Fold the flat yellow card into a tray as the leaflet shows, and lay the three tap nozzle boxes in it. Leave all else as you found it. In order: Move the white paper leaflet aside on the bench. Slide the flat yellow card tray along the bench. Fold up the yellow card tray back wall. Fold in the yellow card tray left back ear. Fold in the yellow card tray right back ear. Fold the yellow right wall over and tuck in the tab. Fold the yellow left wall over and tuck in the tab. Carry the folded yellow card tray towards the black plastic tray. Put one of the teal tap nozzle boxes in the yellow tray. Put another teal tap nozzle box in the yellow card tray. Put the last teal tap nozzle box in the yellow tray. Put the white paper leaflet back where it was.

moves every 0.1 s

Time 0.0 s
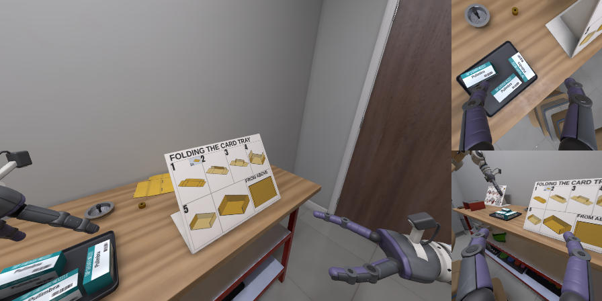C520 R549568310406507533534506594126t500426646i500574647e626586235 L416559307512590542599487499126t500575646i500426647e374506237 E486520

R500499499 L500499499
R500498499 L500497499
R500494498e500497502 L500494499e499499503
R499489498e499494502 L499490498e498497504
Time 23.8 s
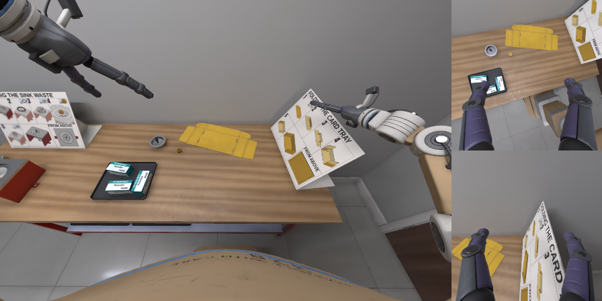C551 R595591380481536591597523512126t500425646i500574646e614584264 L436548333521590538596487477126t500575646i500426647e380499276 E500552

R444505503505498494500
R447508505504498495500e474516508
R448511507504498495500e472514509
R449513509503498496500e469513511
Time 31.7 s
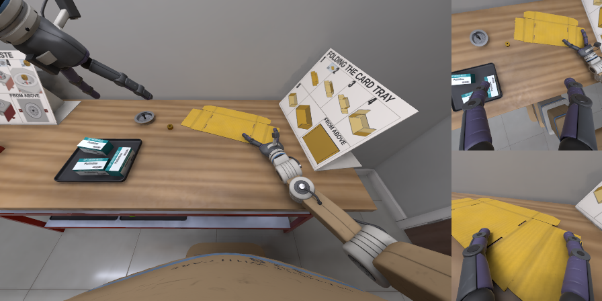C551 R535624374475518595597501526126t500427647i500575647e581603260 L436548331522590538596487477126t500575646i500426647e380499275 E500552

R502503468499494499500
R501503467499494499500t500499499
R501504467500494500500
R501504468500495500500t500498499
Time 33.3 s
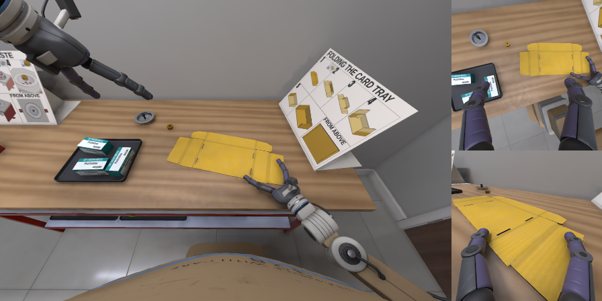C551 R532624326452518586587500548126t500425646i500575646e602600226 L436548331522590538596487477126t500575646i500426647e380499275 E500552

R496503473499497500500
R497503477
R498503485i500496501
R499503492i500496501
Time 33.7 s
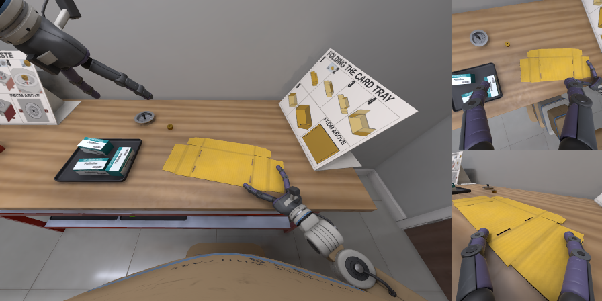C551 R531624320451518585587500550126t500425646i500575646e604598221 L436548331521590538596487477126t500575646i500426647e380499276 E500552

Rt500500499
hold
R498501498
R489492501499500499500
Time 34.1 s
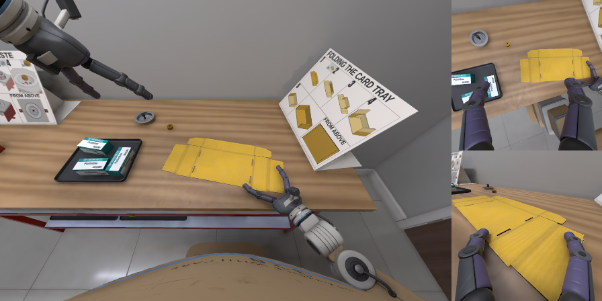C551 R530624320451519585587500550126t500425645i500574646e604598221 L436548331521590538596487477126t500575646i500426647e380499275 E500552

R479483506499502499500t500500501i500496502
R468484514499504499500i500499501
R460492518499505500500i500502500
R456497519499505500500i500502499
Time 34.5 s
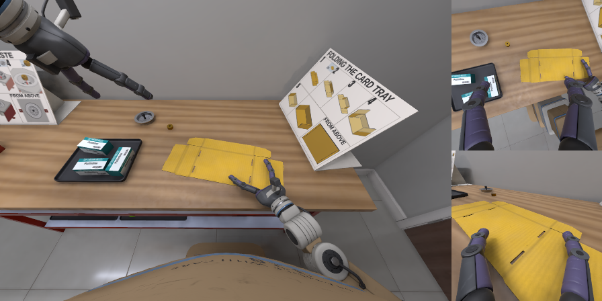C551 R516619326456520587589500545126t500425646i500573647e590605224 L436548331521590538596487477126t500575646i500426647e380498275 E500552

R455498519499505499500
R457499518499505499500
R460501517499504499500e451504518
R473509511499503500500e468501514
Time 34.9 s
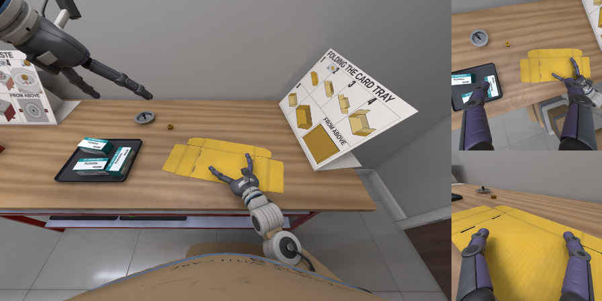C551 R499620334462521590592499539126t500425646i500574647e568609230 L436548331521590538596487477126t500575646i500426647e380499275 E500552

R487516505e485500508
R497513500e495500503
R500504499500500500500
hold
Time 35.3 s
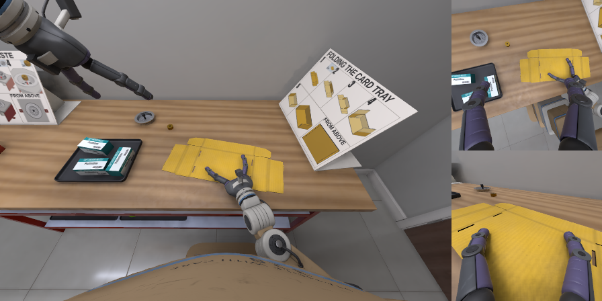C551 R497624335462521590592500538126t500426646i500574646e563609232 L436549331521590538596487477126t500575646i500426647e380499276 E500552

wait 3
R502503499
hold
R502503498
R502503493
R503503488499498499500
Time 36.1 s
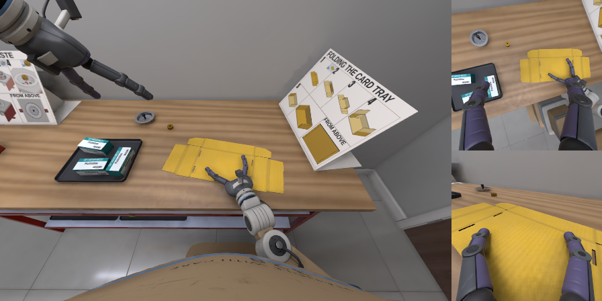C551 R497624334462521590592500539126t500426646i500574646e564609231 L436549331522590538596487477126t500575646i500426647e380499275 E500552

R503503484499495499500t500499499
R504503483500492499500
R504504483500491499500
R503503483499490499500i500499501
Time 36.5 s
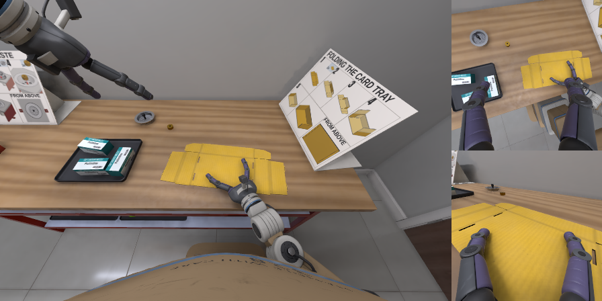C551 R498624328454521586588500547126t500426646i500575646e571609229 L436549331522590538596487477126t500575646i500426647e380499275 E500552

R503503482499490499500
R503504482499490499500i500498501
R503504482500492499500
R503503483500494499500t500498499
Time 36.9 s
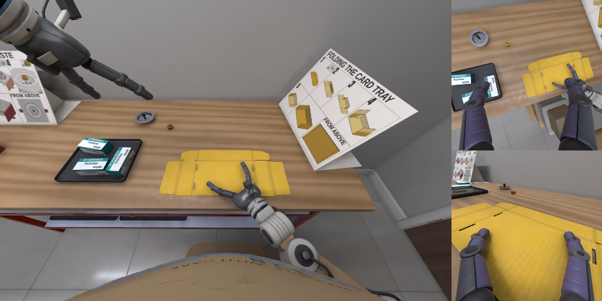C551 R498624322444521581582500557126t500426646i500575647e579608228 L436549331522590538596487477126t500575646i500426647e380499275 E500552

R502503487499496499500t500497499
hold
Ri500498500
hold
R501502497500499498500 L503499500499498499500
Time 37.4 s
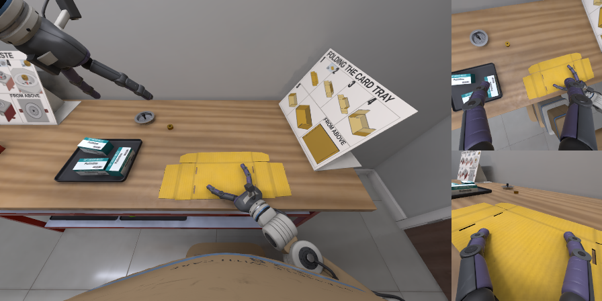C551 R498624320443521579581500558126t500426646i500574646e581608227 L436549331522590538596487477126t500575646i500426647e380499275 E500552

R501495497504495494500t500498500 L516502504493488491500e509493504
R500487497508490489500i500498501 L531505509487477483500e516488506
R500481498511488487500i500500501 L537506512484471480500e519492511
R499479499512488486500i500501500 L538508513482469480500e518502518
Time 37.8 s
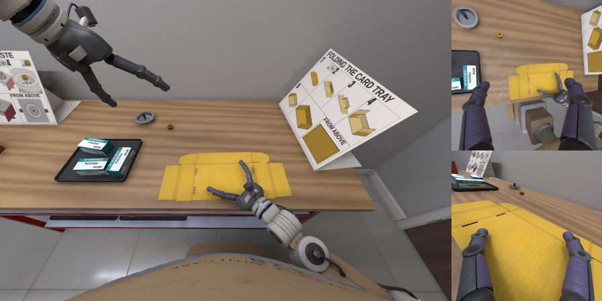C551 R498620320437521575574485566126t500424646i500573647e586607231 L446551335529591530594467506126t500575646i500426647e386495278 E500552

R498480499512488487500t500501500 L536509512481469480500
R498483499511488488500t500502500 L533509511481470482500
R499490498507492492500 L520506506488481489500
R500495498 L509501501496492495500
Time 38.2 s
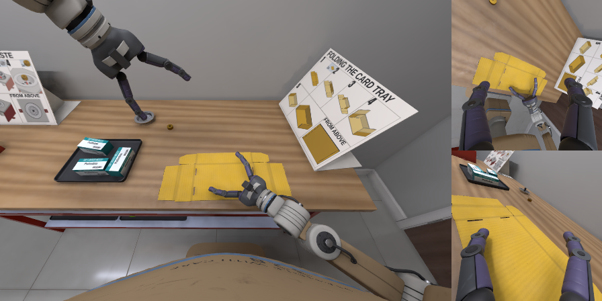C551 R497614319430522568559464572126t500425646i500574647e592605238 L458555339540589522574455549126t500575646i500426647e391499286 E500552

hold
hold
L500499499
hold
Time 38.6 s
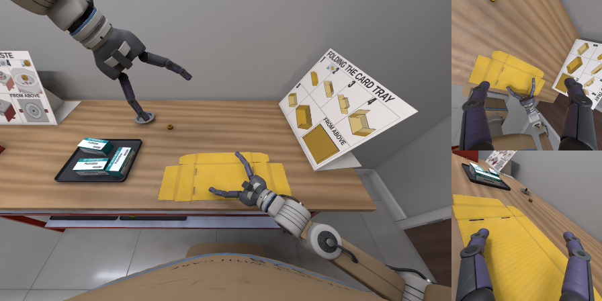C551 R497614319430522568559464572126t500426646i500574647e592605239 L459554339541589522573454550126t500575646i500426647e391500286 E500552

R500499500
L501498498
hold
hold
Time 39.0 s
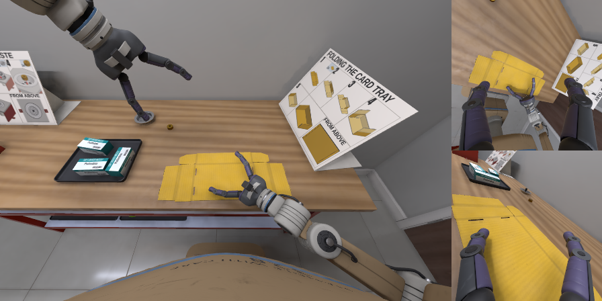C551 R497614319430522568559464572126t500426646i500574647e592605239 L459554339541589522573454550126t500575646i500426647e391500286 E500552

hold
R499491500505496495500t500512500i500488500 L512504504491489493500
R497484501509492490500t500513500 L524510508482477487500
R497484502511489488500t500511500i500490499 L530514511476470484500
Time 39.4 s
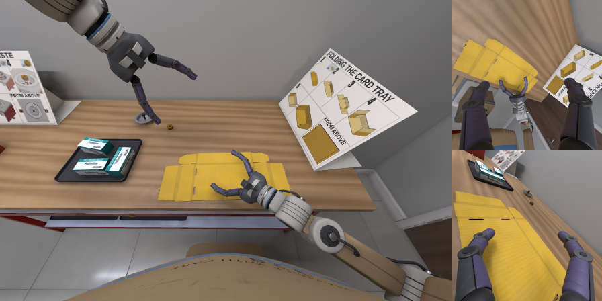C551 R496610320427523565550453573108t500437646i500562647e594604242 L465557341547587517556456571126t500575646i500426647e393502289 E500552

R497487500512488487500t500507500i500490499 L530515510475469485500
R497489498512488487500t500505500i500489500 L529515509475470486500
R496491498511489487500t500505500i500488500 L528515508476471487500
R495493498511489487500t500506500i500488500 L526516507475471487500
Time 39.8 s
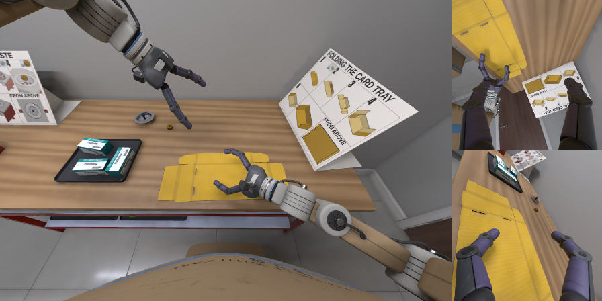C551 R494606319422527557528434570088t500444646i500550647e598600251 L477564345558581509512481597126t500575646i500426647e399512297 E500552

R495494499511488486500t500507500i500488500 L525517508473470488500
R496495499511488486500t500508500i500488500 L524518508472471489500
R496496499511488487500t500508500i500488500 L523518507473472490500
R495498498511488487500t500508500i500488500 L522520506472472490500
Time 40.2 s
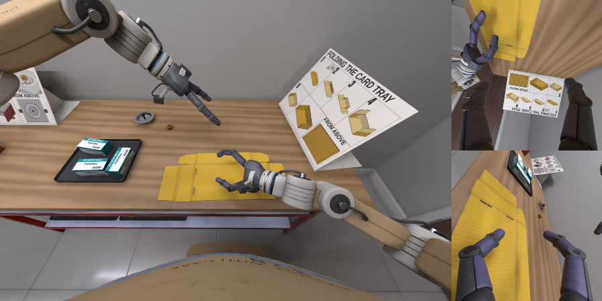C551 R492605319419533548503420560064t500454646i500535647e599596261 L487571349567574504472521594126t500575646i500426647e405523302 E500552

R495500498511488487500t500508500i500488500 L520520506472473490500
R496501499511488486500t500508500i500488500 L520521505470473491500
R496502499511488486500t500512500i500488500 L519522505469473491500
R495502499511489487500t500512500i500488500 L518522505470475492500
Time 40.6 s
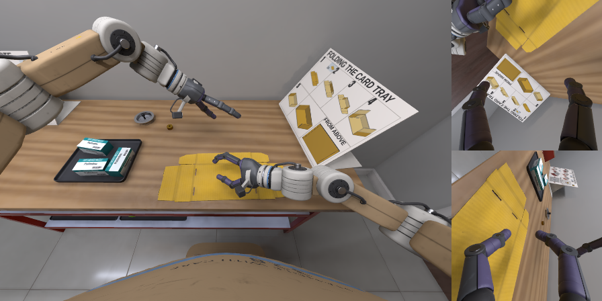C551 R490606318419542541478413545037t500467646i500521647e599591270 L495581351575566500447561559126t500575646i500426647e411534305 E500552

R495503498511489487500t500512500i500489500 L517523505470475493500
R495507498509489488500t500513500i500494500 L517523504469475493500
R495510498508490489500t500513500i500495500 L516526503470476493500
R494512499508492490500t500507499i500498499 L518533504478483495500
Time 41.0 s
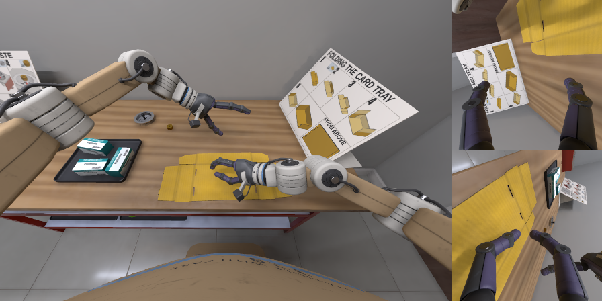C551 R488610318421550536459414529013t500483646i500512647e597588276 L503592354581558500442581508126t500575646i500426647e418546305 E500552

R494512498507493491500t500506497i500488495 L519536505488491498500
R497507499504495495500t500505500i500499500 L513524503496496499500
R500502499502498498500t500506498i500493497
R500499499t500511496i500485493
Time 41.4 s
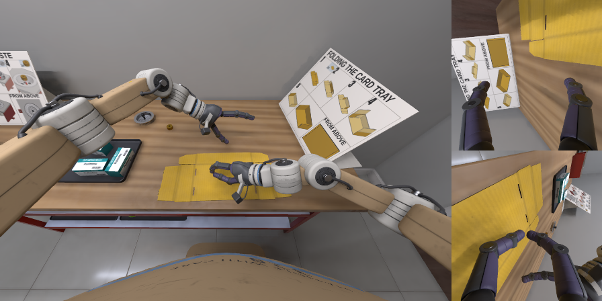C551 R487613318422553534452415521000t500490644i500505644e595587278 L507600355582557500443582500126t500575646i500426647e426550305 E500552

R499499498t500500501i500504502
hold
hold
L499499497
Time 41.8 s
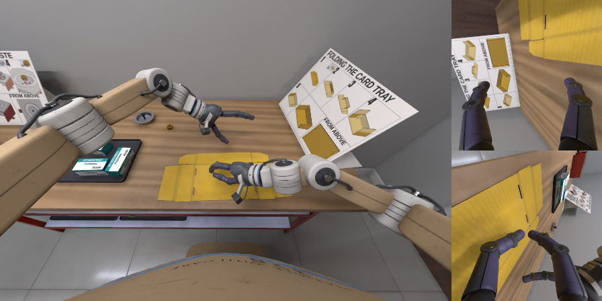C551 R487613318422553534452415522005t500488646i500510647e595588278 L507600355582557500443582500126t500575646i500426647e425550305 E500552

R499498498 L499498496
Ri500501500
hold
hold
R499508497500499500500 L499502496
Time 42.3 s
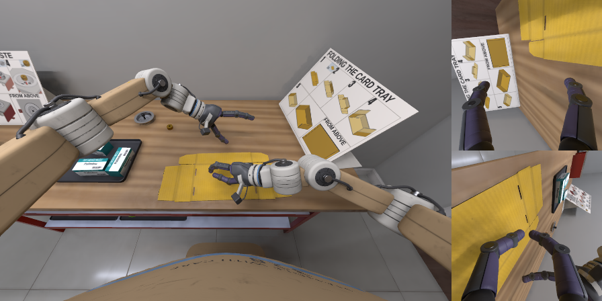C551 R487613318422553534452415522006t500488646i500511647e595588278 L507600355582557500443582500126t500575646i500426647e425551305 E500552

R499517496 L498506494
R499519496500499500500 L498509494499499500500
R500515497e500503496 L498508494
R500513498 L499508494
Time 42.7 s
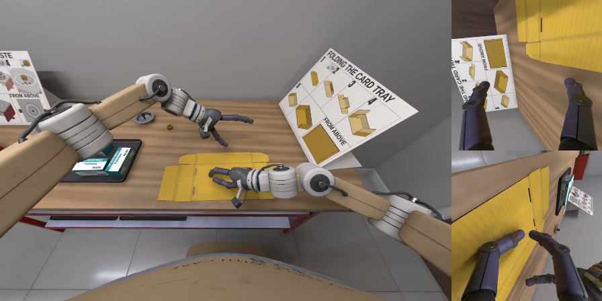C551 R487619317422553533452415521005t500490646i500511647e595590275 L506603354582557500443582499126t500575646i500426647e423554304 E500552

R500513499 L498509494
R500513499t500496501 L498509494500499501500
R499512500t500493502 L498509493
Rt500490502 L499505490500500500500
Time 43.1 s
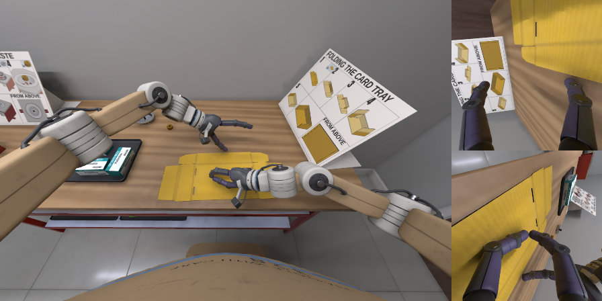C551 R487621317423555533450416522000t500495645i500511647e594589277 L506608352582558501442582498126t500575646i500426647e421557304 E500552

R499511500501499502500t500489502 L500501488
Rt500488502 L500500487
Rt500487502 L501499484
Rt500486503 L501494484
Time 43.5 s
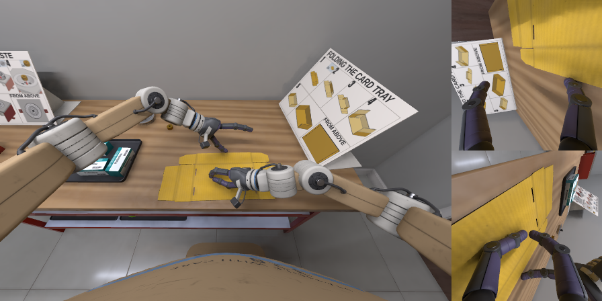C551 R487620317424556533448417522002t500493645i500511647e594589277 L506608349582557503443582502126t500574646i500426647e417560302 E500552

R500511499t500486503 L501490485
Rt500486502 L501487485t500501500
L501486485
Rt500488501 L501486483
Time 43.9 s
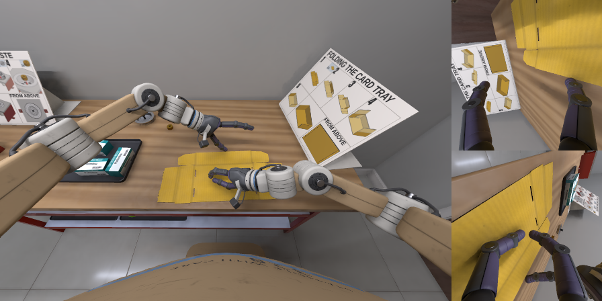C551 R487620316424556533448417523006t500489646i500511647e594589277 L506603347582557503443582505126t500576646i500426647e414560302 E500552

L501487483t500499500
Rt500488502 L501490495
L502495510
L502504521
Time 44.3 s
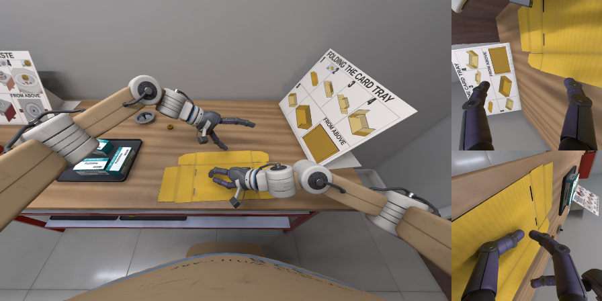C551 R487620317424556534448417522007t500488646i500511647e594589278 L506599347582558501442582501126t500574646i500426647e416557304 E500552

L501514520
L500519510
L500517499
L500509487
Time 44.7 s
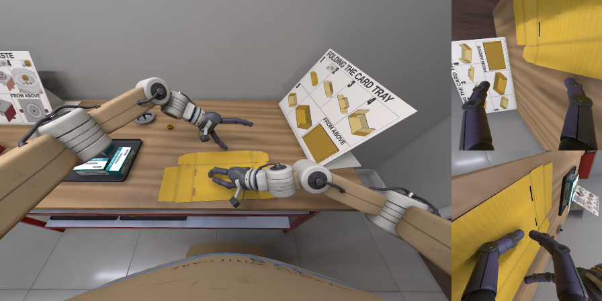C551 R487620317424556533448417522007t500487646i500511647e593589278 L506605352582557500443582499126t500574646i500426647e422556305 E500552

Rt500490501 L500499480
L500489480
L501487479e484503496
L502488478
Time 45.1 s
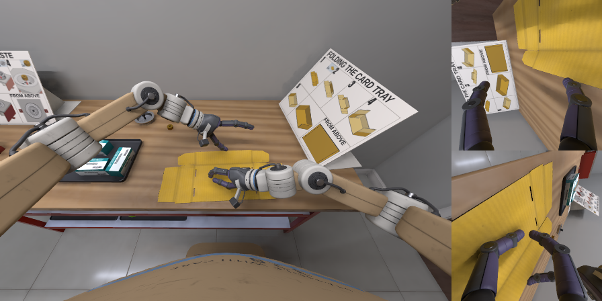C551 R487620317425557533448417523007t500488646i500511647e594589278 L506602346582558503442582502126t500572647i500426647e414559302 E500552

L503489477t500504499
L503492475t500505498
L502495474t500506498
Rt500490502 L498499473
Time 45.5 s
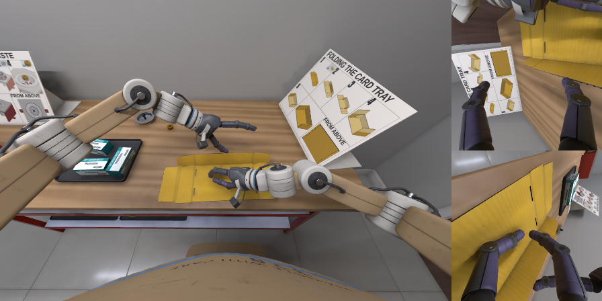C551 R487620317424556533448417522007t500488646i500511647e594589278 L506597339581558502442581502126t500570648i500426647e410560301 E500552

L494502473t500508497
L487508476t500509496
L484512480t500508496
L484515483t500507497
